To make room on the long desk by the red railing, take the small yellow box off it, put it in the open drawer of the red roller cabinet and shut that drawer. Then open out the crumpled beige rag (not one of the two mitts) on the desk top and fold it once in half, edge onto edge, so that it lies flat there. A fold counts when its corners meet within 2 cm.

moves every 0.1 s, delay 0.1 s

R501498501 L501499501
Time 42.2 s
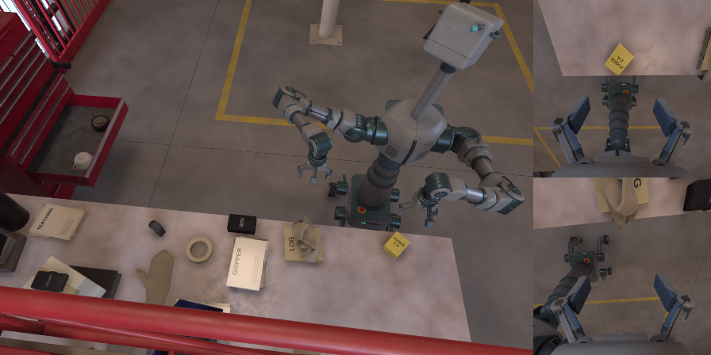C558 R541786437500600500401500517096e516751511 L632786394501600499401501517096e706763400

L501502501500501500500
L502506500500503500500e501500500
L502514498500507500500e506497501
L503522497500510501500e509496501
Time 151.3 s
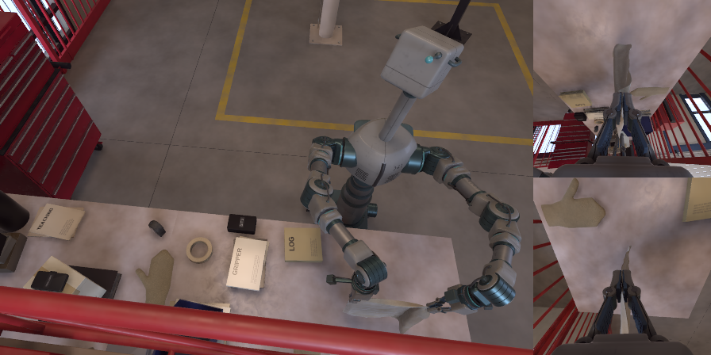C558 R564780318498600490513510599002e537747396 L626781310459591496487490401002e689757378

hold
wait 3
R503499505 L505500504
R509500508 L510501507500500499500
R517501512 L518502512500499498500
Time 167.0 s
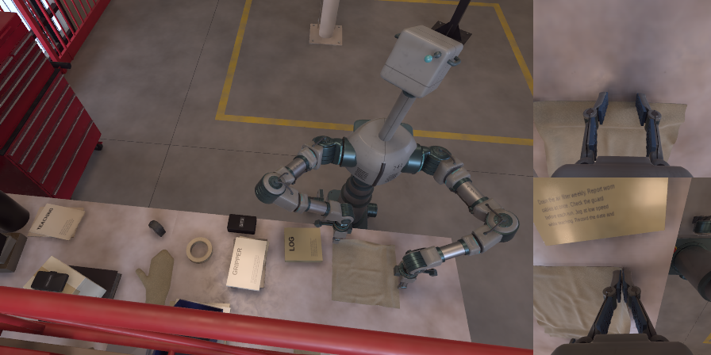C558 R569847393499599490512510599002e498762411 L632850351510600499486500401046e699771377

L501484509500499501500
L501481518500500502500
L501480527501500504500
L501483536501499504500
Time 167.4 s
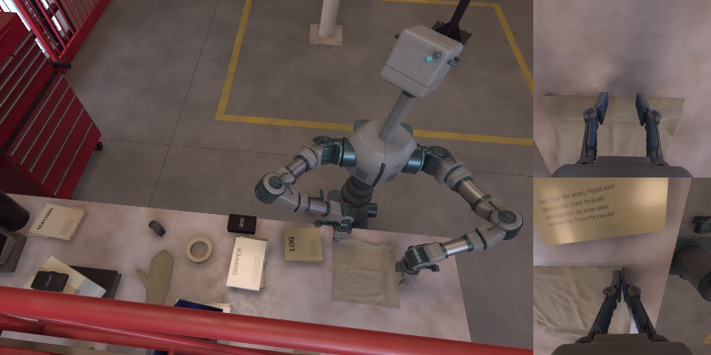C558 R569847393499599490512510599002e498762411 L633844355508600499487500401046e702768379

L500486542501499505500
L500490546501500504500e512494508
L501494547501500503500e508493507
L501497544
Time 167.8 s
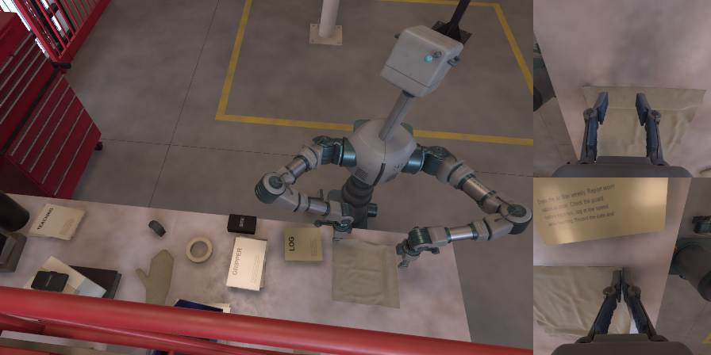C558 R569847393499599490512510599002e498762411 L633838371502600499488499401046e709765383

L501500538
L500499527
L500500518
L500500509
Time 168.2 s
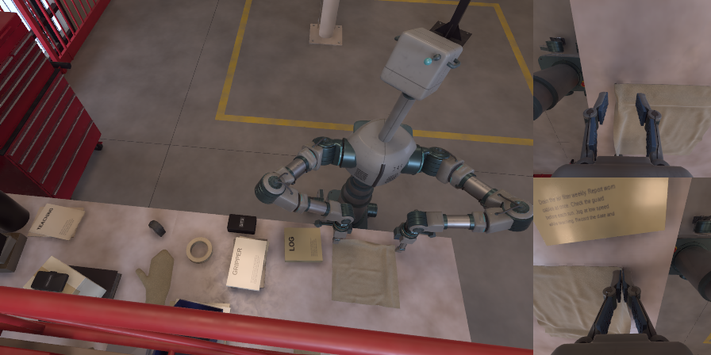C558 R569847393499599490512510599002e498762411 L633838387500600499488499401046e710764384

hold
hold
hold
hold
hold
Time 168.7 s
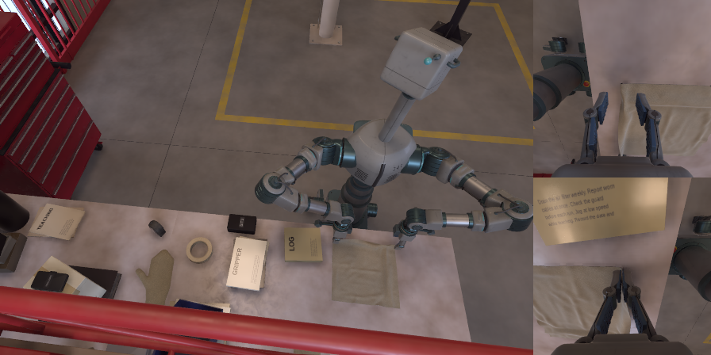C558 R569847393499599490512510599002e498762411 L633839389500600500488500401046e710764384

L499499501
hold
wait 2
L500502501500499500503
L500507500500499500493
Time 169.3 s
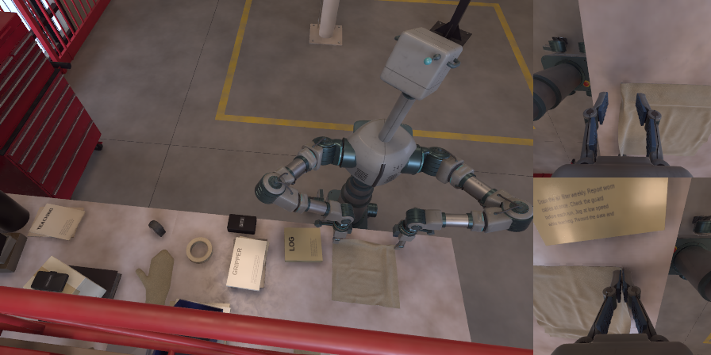C558 R569847393499599490512510599002e498762411 L633839389500600500488500401046e710764384

L500513499500499500500
L499516499499498500500
L499517499
L500515500
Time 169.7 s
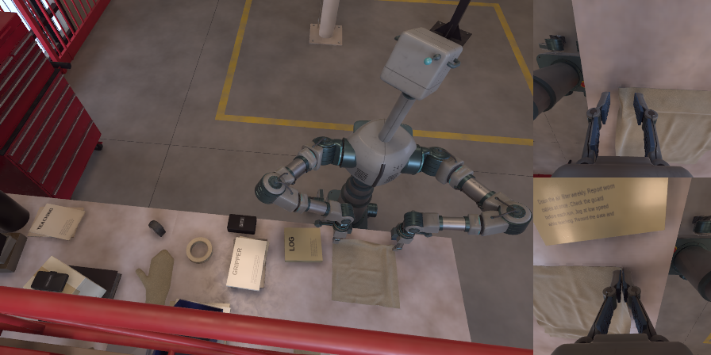C558 R569847393499599490512510599002e498762411 L633845388500600500490500400039e709767382

L501511501
L500506501
L500502501
hold
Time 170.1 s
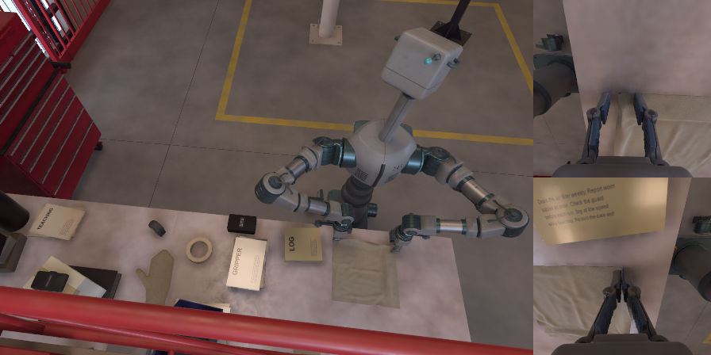C558 R569847393499599490512510599002e498762411 L633850388500600500490500400039e708770381

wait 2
L500499501
L500500501
L500501501
L500501501
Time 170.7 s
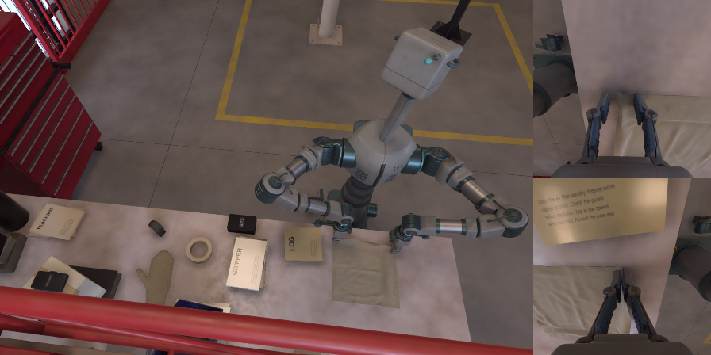C558 R569847393499599490512510599002e498762411 L633850388500600500490500400039e708771381

L500500501500500500492
hold
hold
hold
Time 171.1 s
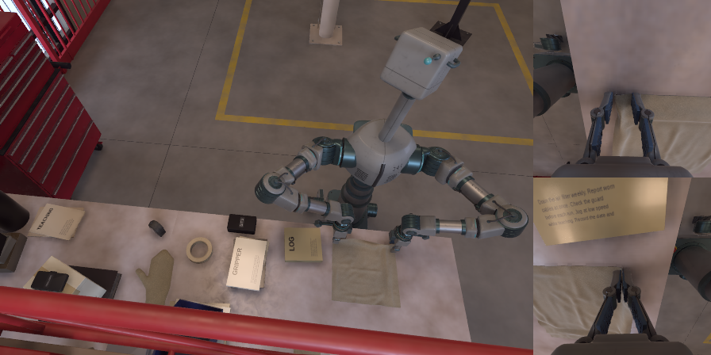C558 R569847393499599490512510599002e498762411 L633850388500600499490499400031e708771381

L501500501500500500492
hold
hold
hold
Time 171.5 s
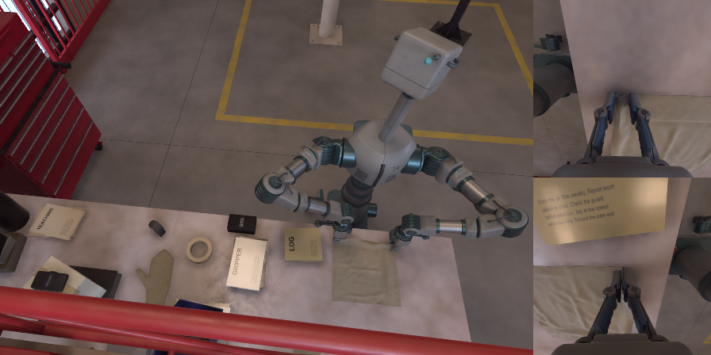C558 R569847393499599490512510599002e498762411 L633850388500600499490499400023e708771381

L500501502501500500490
L500501502501500500490
hold
hold
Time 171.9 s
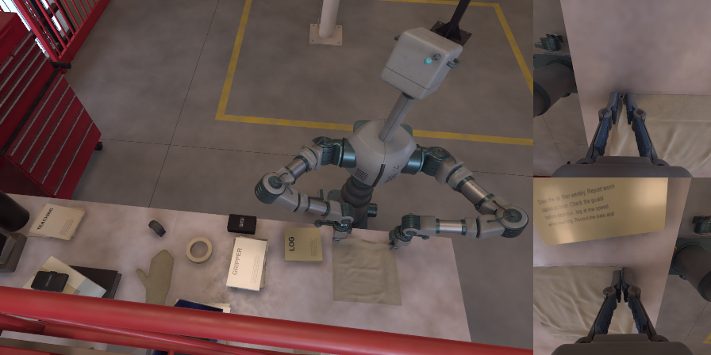C558 R569847393499599490512510599002e498762411 L633850388500600500490500400013e708771381

L501500501500500500494
hold
hold
L500501502500500500505
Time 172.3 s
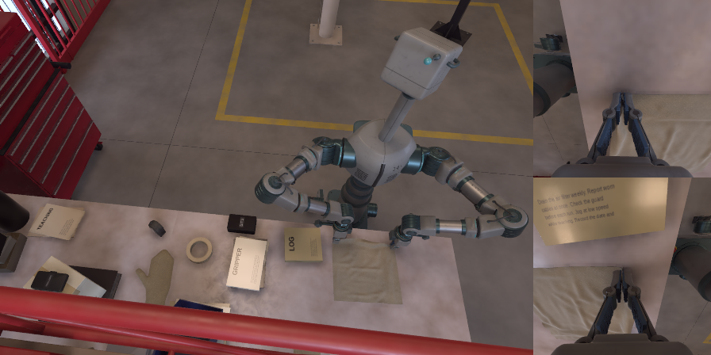C558 R569847393499599490512510599002e498762411 L633850388500600499490499400004e708771381

hold
hold
L500500500
hold
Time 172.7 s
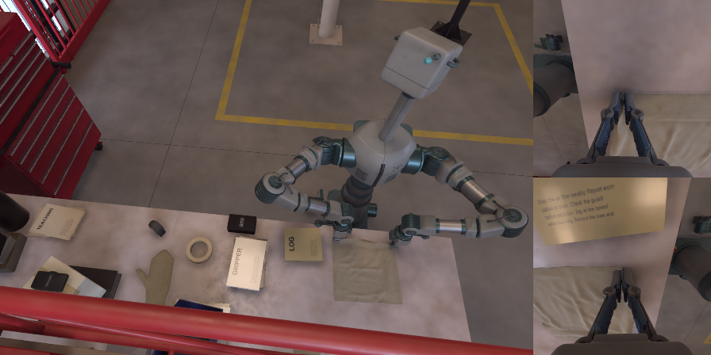C558 R569847393499599490512510599002e498762411 L633850388500600499491499400008e708771381

hold
L501501501
hold
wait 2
L500500501
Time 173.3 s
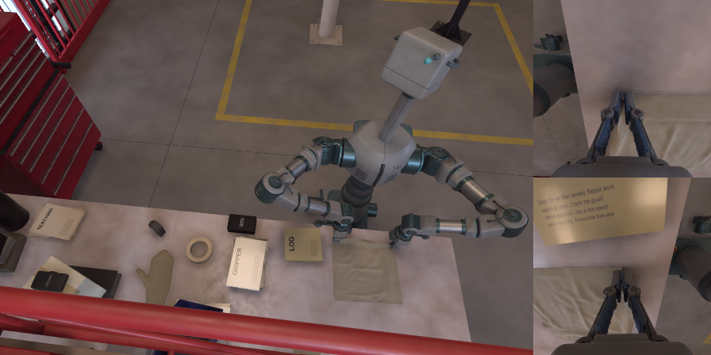C558 R569847393499599490512510599002e498762411 L633850388500600499490499400008e708771381

hold
hold
hold
L500501500
hold
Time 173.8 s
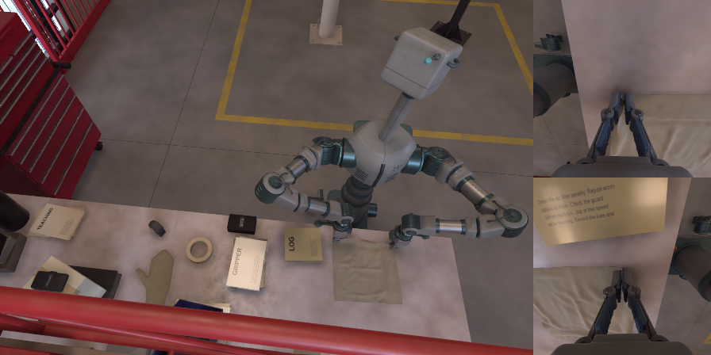C558 R569847393499599490512510599002e498762411 L633850388500600499490499400008e708771381

hold
L501500501
hold
hold
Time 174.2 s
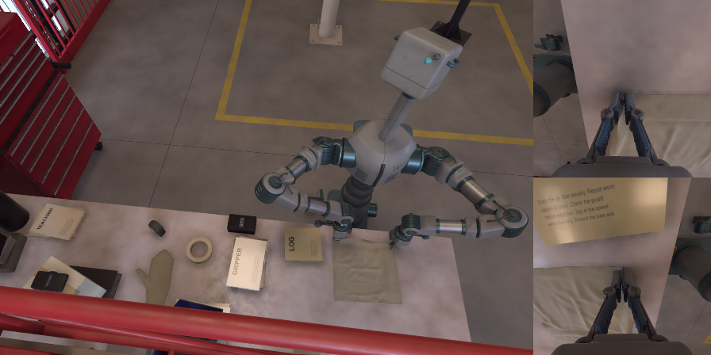C558 R569847393499599490512510599002e498762411 L633850388500600499490499400008e708771381

L500501501
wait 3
L500500500
hold
hold
L500501501
hold
hold
L500500501
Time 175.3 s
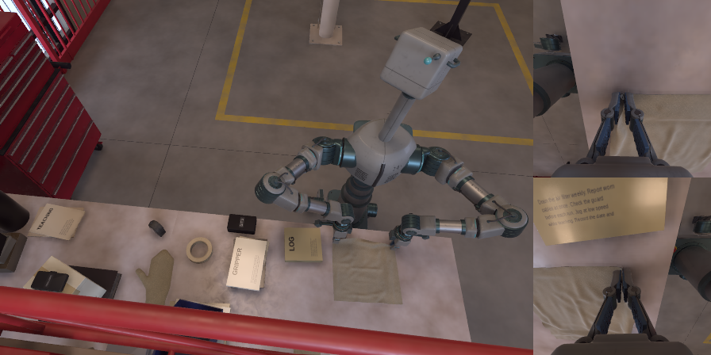C558 R569847393499599490512510599002e498762411 L633850388500600499491499400008e708771381

hold
hold
hold
L500501501
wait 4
L500500500
hold
hold
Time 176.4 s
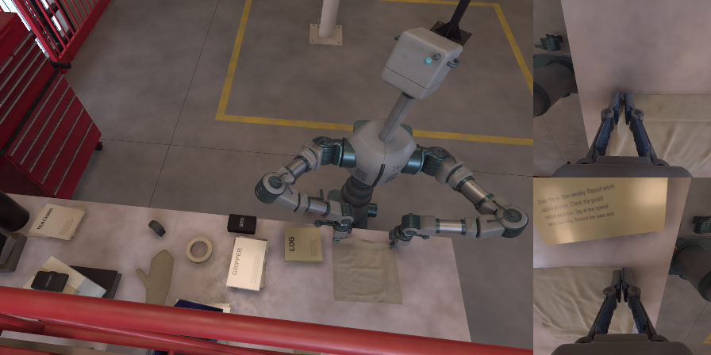C558 R569847393499599490512510599002e498762411 L633850388500600499490499400008e708771381

L500501501
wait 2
L500500501
hold
L500501501501500500495
hold
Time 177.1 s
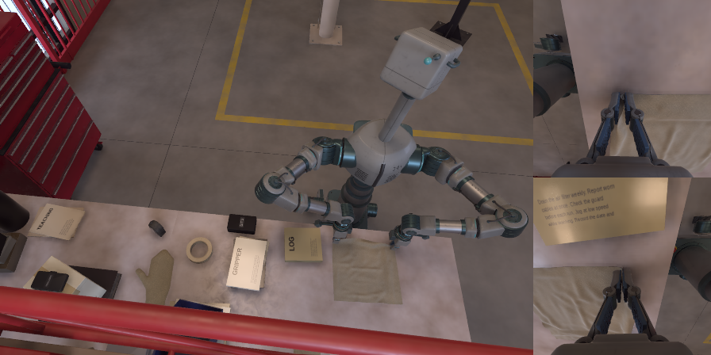C558 R569847393499599490512510599002e498762411 L633850388500600499490499400008e708771381

hold
L501500501
hold
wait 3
R500495498501500500500 L500497498
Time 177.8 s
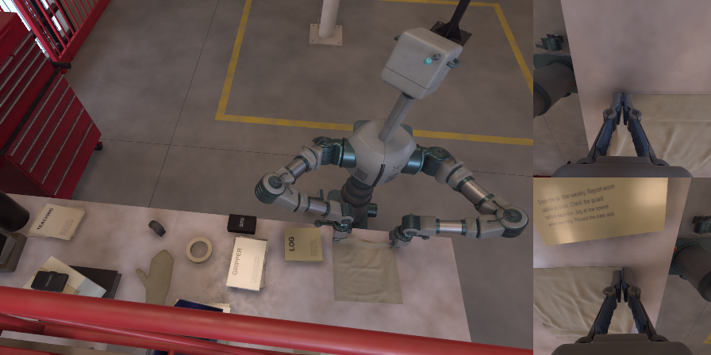C558 R569847393499599490512510599002e498762411 L633850388500600500490500400002e708771381

R500491494 L499492494
R500486489502500500500 L499484487
R500482485503501500500 L498478481
R500477480503501500500e501497500 L497472477499501500500e501486504
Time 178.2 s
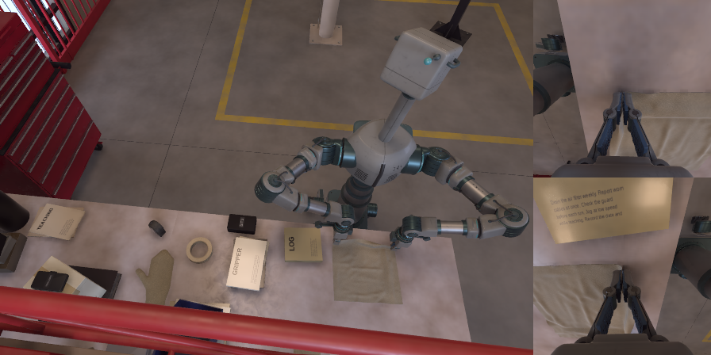C558 R569843389499600492512508599002e498760412 L632846384500600500490500400002e709769382

R500474477504500499500e503491501 L497469474500502500500e499485502
R499474474505500499500 L497470471e497487502
R498478473506500500500 L497475470502501500500
R498483469507500500500 L496479466505501500500
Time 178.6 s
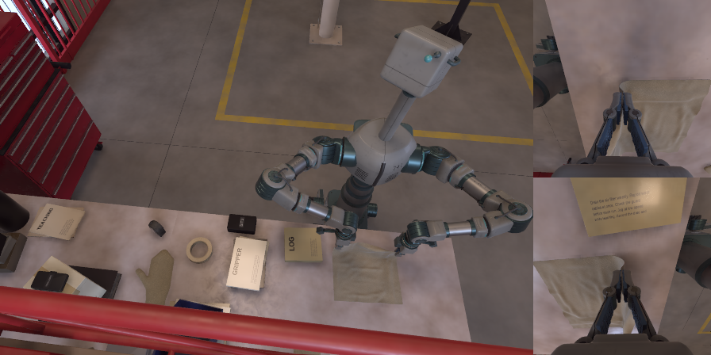C558 R569834381500600498512502599002e499757412 L631836374500600501489501401002e708764383

R497488466509501499500 L496486464507501499500
R496495464510501499500 L496494464509500499500
R496501463510500499500 L496501465510500498500
R496507466510500499500 L497506467510500498500
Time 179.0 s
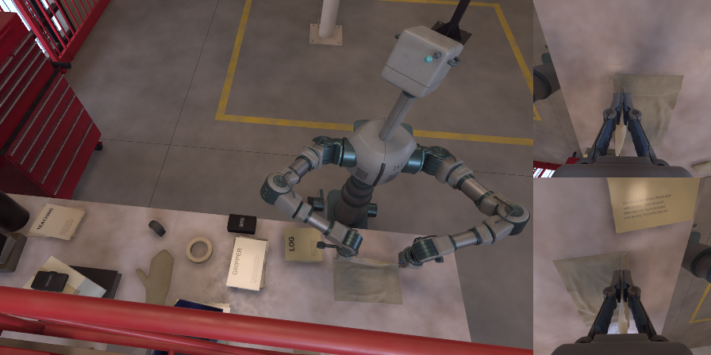C558 R567829366502599512513488598002e504759407 L629829359501599511488511401002e703765380

R496511470509500499500 L497510471509500499500
R497514475507500500500 L497514475508500499500
R497516479506500500500 L498517479507500499500
R497517483506500500500 L498517483505500499500
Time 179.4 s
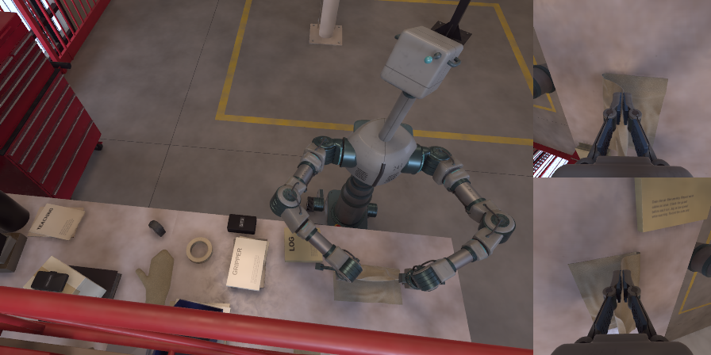C558 R566833352504596526512474596002e512766398 L627834345503596526488526404002e692771375

R498515486505500500500 L498515486504500499500
R499510490503500500500 L499510490503500499500
R499505494 L499505494
R500502498500500500500 L500502499500500500500
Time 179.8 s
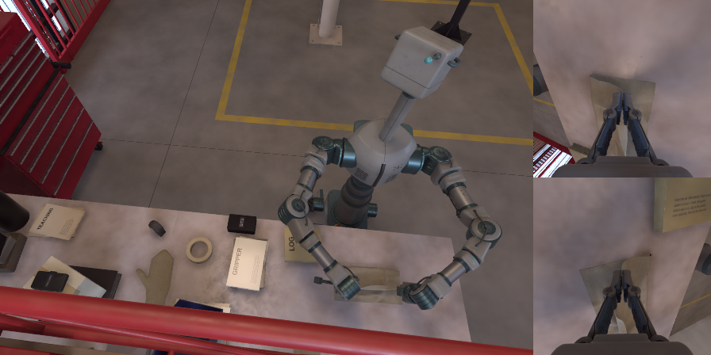C558 R565840345505594534512466593002e519773394 L626840338504594534489534407002e684777372

Re507499497
hold
hold
L500498501
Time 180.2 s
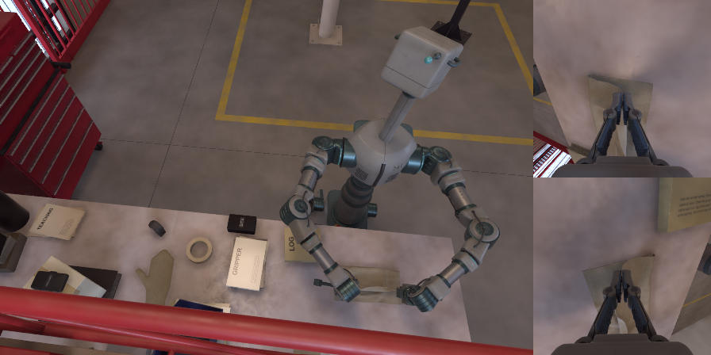C558 R565840345505594534512466593002e520772393 L626841337504594534489534407002e684777372

hold
R500499501 L500499501
R500500499501499500500 L501500499501500500500
R500502495501498500500 L501502498501499500500
R500505490501498500500 L502505496501498500500
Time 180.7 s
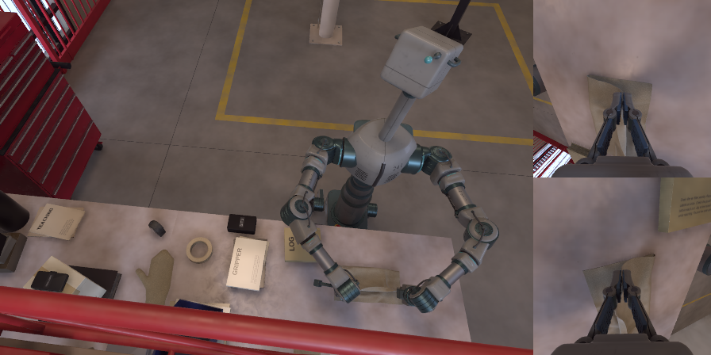C558 R565841344504594535511465593002e521773393 L626841336504594534489535407002e683778372

R501508487501497500500 L502507494502497499500
R501509484502497501500 L503508492502497499500
R501510484502497501500 L502509492502497500500
R501509486501497500500 L503508493502498500500
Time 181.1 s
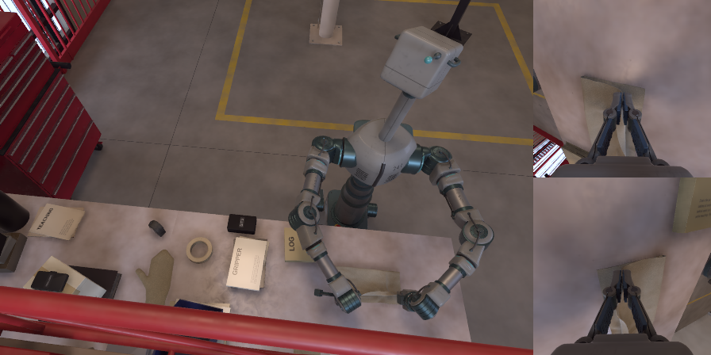C558 R565845337503593538508462592002e529778389 L627845333503593537493537407002e680781371

R500506489501497500500 L502506495501498500500
R500503493 L501503497
R500501498 L501501499500499500500
R500500501
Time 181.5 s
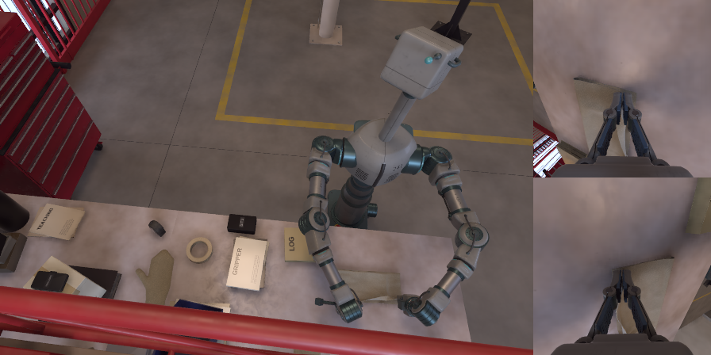C558 R565848332502592539505461592002e538783387 L628848330502592539495539408002e678783371

R500499502500499500500
R500499502
hold
hold
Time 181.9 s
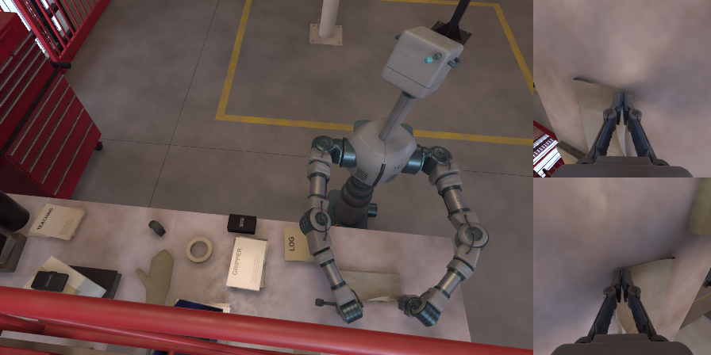C558 R565848332502592539504461592002e539784386 L628848330502592539495539408002e677784371

hold
hold
R499498503 L500498502
hold
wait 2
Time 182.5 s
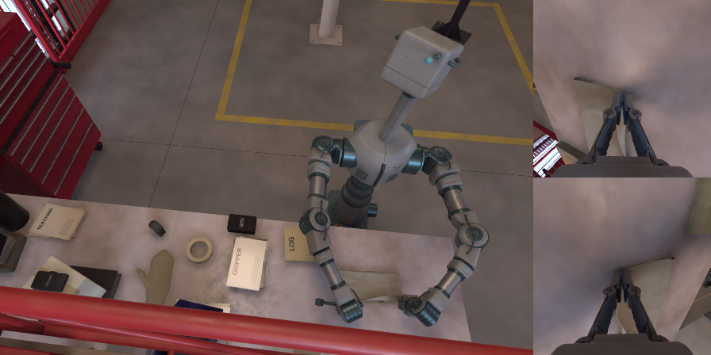C558 R565848332502592539504461592002e539783386 L628848331502592539495539408002e678784371

R500499502500500500514 L500498502500500500514
R500499502500500500505 L500498502500500500504
R500498503500500500511 L500498501500500500507
L500498501
R499497501500500500514 L500498501500500499510
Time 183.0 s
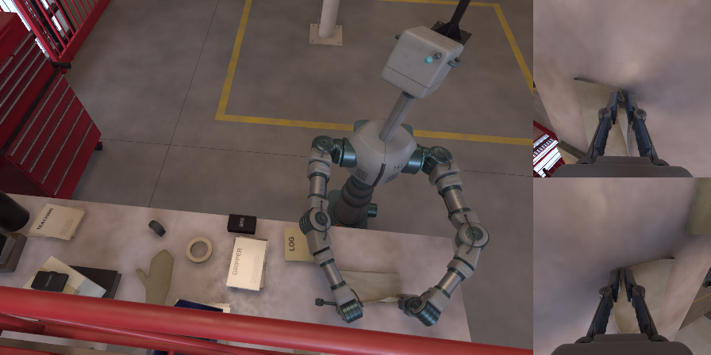C558 R565848333502592539504460592011e539784386 L628848331502592539495539408008e678784371

R499496501 L500497499
R500494500 L500497496500500500500
R500492499 L500498492
R500490498 L500497491
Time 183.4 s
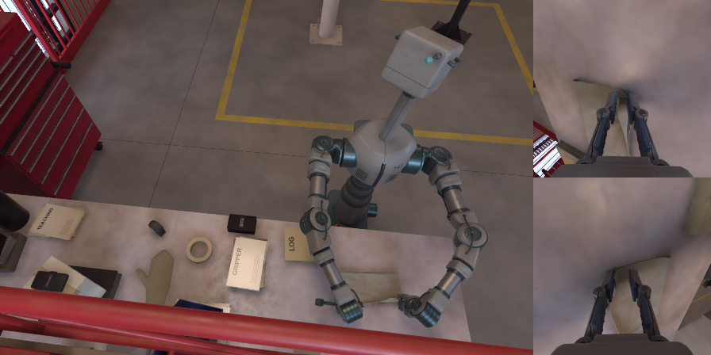C558 R565847332502592540504460592025e539783386 L628847329502592539496539408018e676784371

R500487498 L499494491
R500483499499500500500 L499488493
R499478502 L500480496499500500500
R499473504497501500506 L500474500496501500508
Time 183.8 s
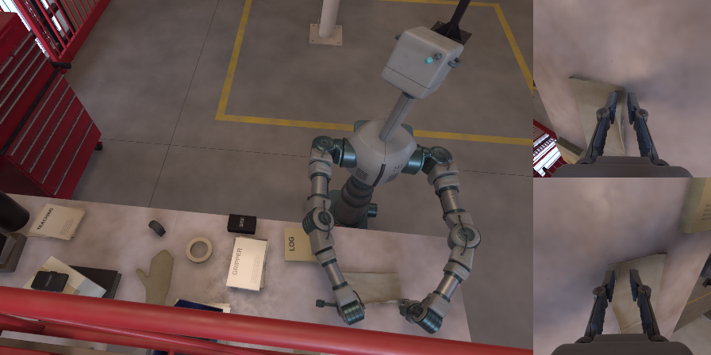C558 R565842330502592539504461592025e541782386 L628845325502592540496540408018e671784370

R500471506493502501500 L500469506492502500500e516476503
R501471509488503501513 L501467512488502501519e529470505
R501471511484503501500 L502466516485502501500
R501472511483503501509 L502467517483503502512
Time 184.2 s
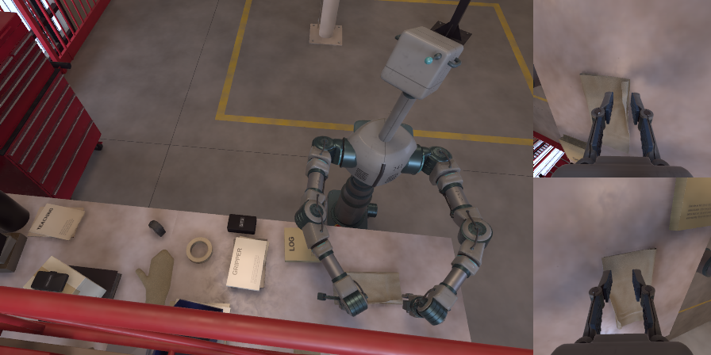C558 R565831332501596530507470595039e532771389 L628833326502596529493529405035e679774372

R501474510483503500500 L501468517483503502500
R501478508486503500503 L501472515486503501505
R501484507490503500500 L500480511490502501500
R501490504494502500500 L500488506494501501500
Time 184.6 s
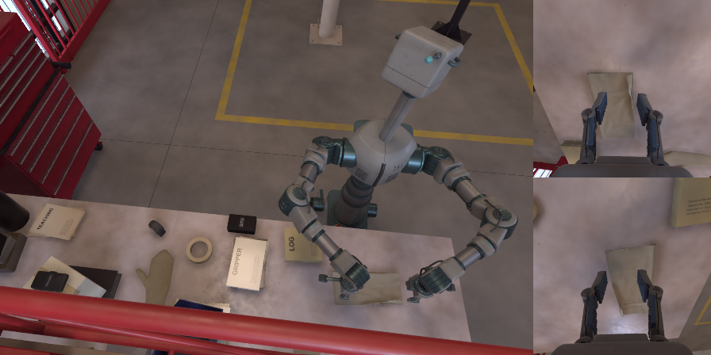C558 R565820336500600505511495599050e518759398 L628821333501600505489505401050e693762377

R500495502 L501494503
hold
L500499501
hold
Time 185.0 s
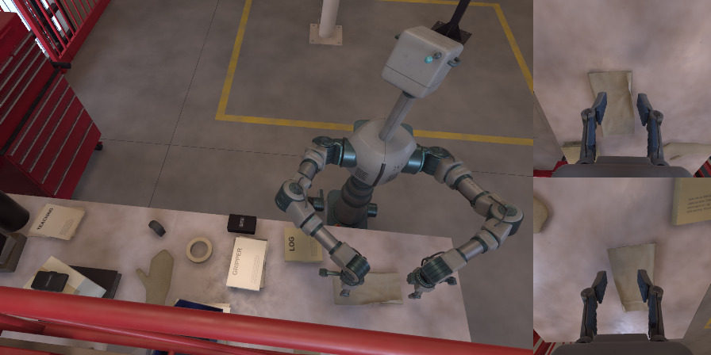C558 R566818337500600500513500599050e516757400 L629818335500600500488500401050e696760379

hold
hold
R500499500
hold
hold
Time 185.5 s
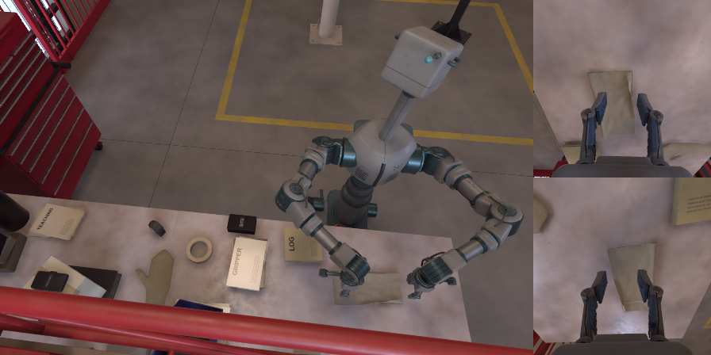C558 R566818336500600500513500599050e516757399 L629818335500600500488500401050e696760379

R500498501
hold
R501500502499500500487 L500500501500500500493
R503509511e498502500 L499512498500499500500
R506521523500499500472e494503502 L497528494500497500485
R509531531 L496541491500496500500
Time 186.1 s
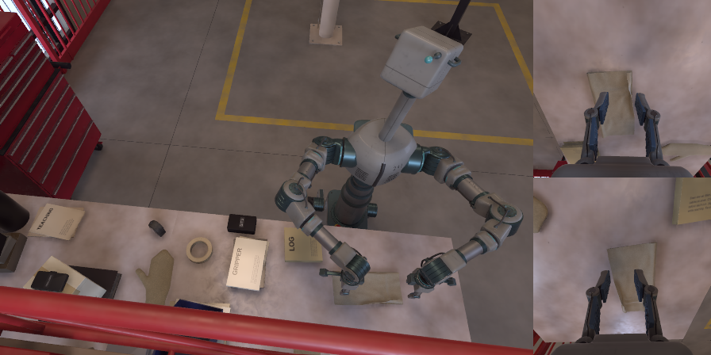C558 R566820338500600500513500599037e515757400 L628820334500600500488500401043e695761378

R510535535500500499483 L496547491499496500495
R507528528 L497541493499497500500
R505516518 L498531497499498500500e492515495
R502506509 L499523499
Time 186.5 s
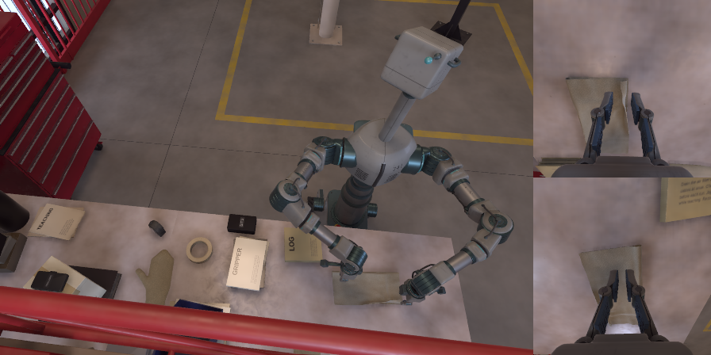C558 R570834350500600499513501599012e511760401 L627839330501600500494501400030e692771375

R501501504500499500500 L500518500
L500513498
L500508496
L500502494
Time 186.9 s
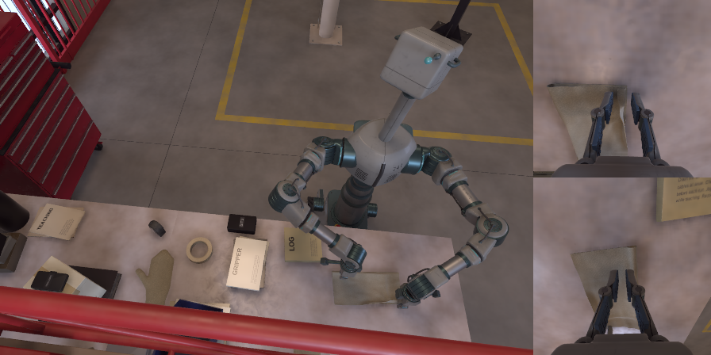C558 R570836352500600499512501599012e510761402 L626848329501600500495500400030e690774374

L500499493
L500497493
L500496492
L500497492
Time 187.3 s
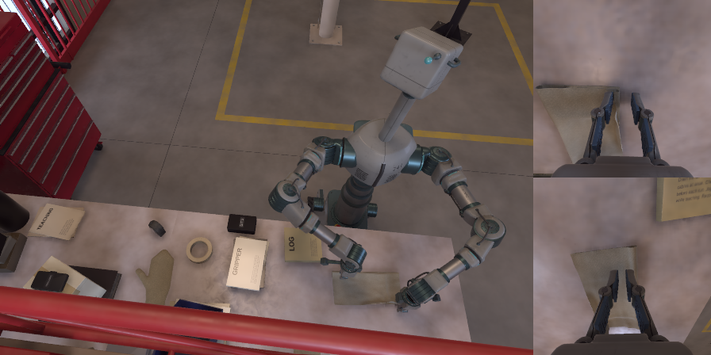C558 R570836352500600499512501599012e510761402 L626848326501600500495500400030e688775373

L500499492
L500501493
L500502495
L500502498
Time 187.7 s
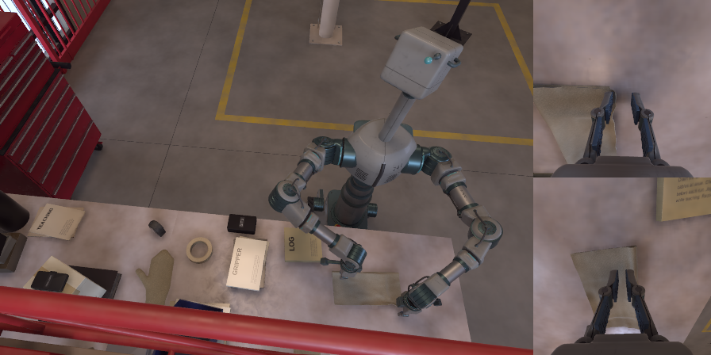C558 R570836352500600499512501599012e510761402 L626848322500600500495500400030e686777372

L500502500
L501501500
hold
L500495501
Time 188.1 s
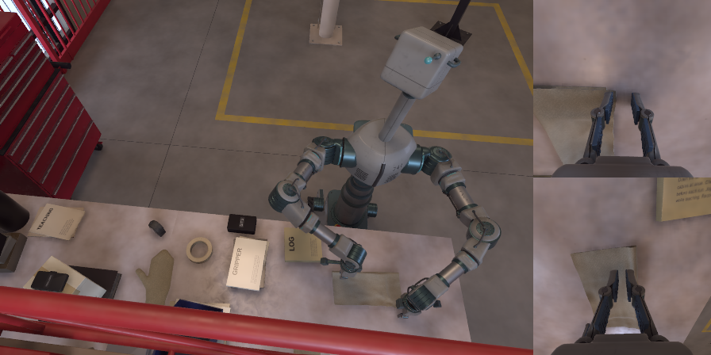C558 R570836352500600499512501599012e510761402 L626850321500600500494500400030e685777372

L500489502
L501480507
L501473514
L501470523
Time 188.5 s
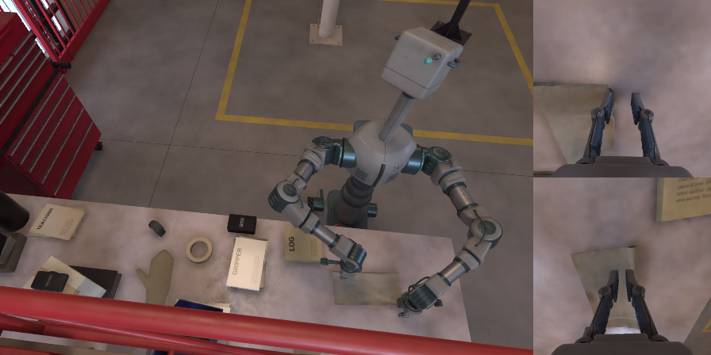C558 R570836352500600499512500599012e510761402 L626846322500600500495500400030e686775373

L501472527
L501482520
L501493509
hold
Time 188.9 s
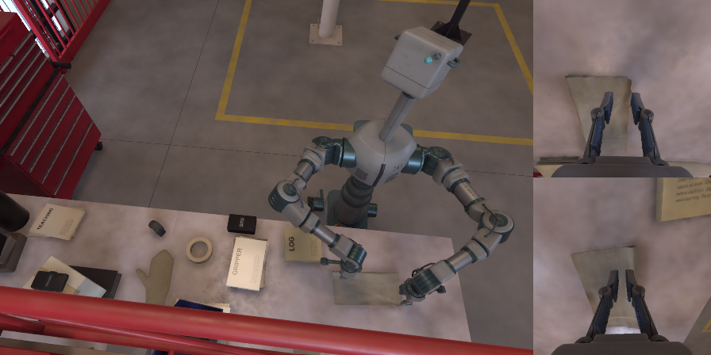C558 R570836352500600499512501599012e510761402 L627835331500600499495499400030e692769375

hold
hold
hold
R499503500 L500498501
